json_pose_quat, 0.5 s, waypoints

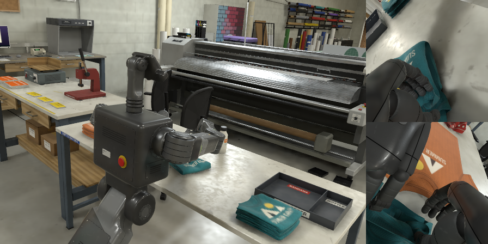R 566 175 36, 0 3 -100, 24 97 3, 31, tips 15 24 124, 21 70 125, 4 70 126, -12 71 122, -28 73 109. L 440 204 37, 0 -2 -100, 15 99 -2, 31, tips 15 -24 125, 21 -70 126, 4 -70 125, -12 -70 121, -28 -73 109. Base. Camera -758 -921 778, 72 63 -31, 67 -74 6
{"right": {"position": [0.566, 0.175, 0.036], "rotation": [0.002, -0.123, -0.992, -0.015], "gripper": 0.031, "thumb": [0.015, 0.024, 0.124], "index": [0.021, 0.070, 0.125], "middle": [0.004, 0.070, 0.126], "ring": [-0.012, 0.071, 0.122], "little": [-0.028, 0.073, 0.109]}, "left": {"position": [0.440, 0.204, 0.037], "rotation": [0.001, -0.076, -0.997, 0.010], "gripper": 0.031, "thumb": [0.015, -0.024, 0.125], "index": [0.021, -0.070, 0.126], "middle": [0.004, -0.070, 0.125], "ring": [-0.012, -0.070, 0.121], "little": [-0.028, -0.073, 0.109]}, "base": [0.000, 0.000, 0.000]}

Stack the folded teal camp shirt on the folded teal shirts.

{"right": {"position": [0.569, 0.196, 0.035], "rotation": [0.004, -0.128, -0.990, -0.051], "thumb": [0.015, 0.023, 0.124], "middle": [0.004, 0.071, 0.125], "ring": [-0.012, 0.070, 0.122]}, "left": {"position": [0.444, 0.225, 0.036], "rotation": [0.005, -0.085, -0.996, -0.026], "thumb": [0.015, -0.023, 0.124], "ring": [-0.013, -0.070, 0.122]}}
